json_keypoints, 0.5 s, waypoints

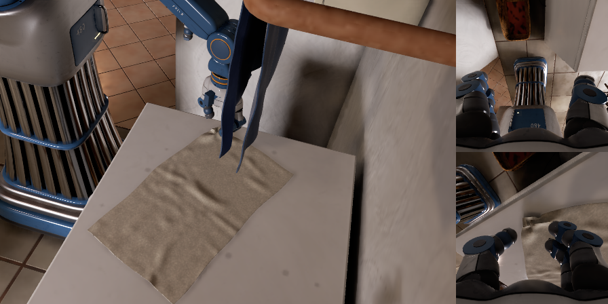R 643 -253 903, 0 0 -100, 85 -53 0, 41, tips 0 -33 116, 16 31 117, -15 31 117. L 515 -41 1023, 0 0 -100, 0 -100 0, 115, tips 0 72 116, 15 -71 117, -15 -71 117. Camera 787 -1014 1636, -10 67 -74, 96 25 10
{"right": {"points": [643.1, -252.2, 1022.5, 616.7, -236.5, 902.6, 668.6, -268.8, 902.5], "thumb": [0.0, -32.5, 115.8], "index": [15.5, 31.5, 117.1], "middle": [-15.4, 30.9, 117.4]}, "left": {"points": [515.4, -41.1, 1143.2, 515.3, -108.4, 1023.2, 515.3, 26.2, 1023.2], "thumb": [0.0, 72.0, 115.6], "index": [15.2, -70.7, 117.3], "middle": [-15.2, -70.7, 117.3]}}

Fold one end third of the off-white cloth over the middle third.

{"right": {"points": [640.5, -251.7, 1004.7, 628.9, -220.9, 885.3, 650.7, -278.2, 884.2], "thumb": [0.0, -33.0, 116.2], "index": [15.5, 31.4, 117.1], "middle": [-15.4, 31.2, 117.5]}, "left": {"points": [515.0, -41.1, 1143.4, 515.0, -108.4, 1023.4, 515.0, 26.2, 1023.4]}}
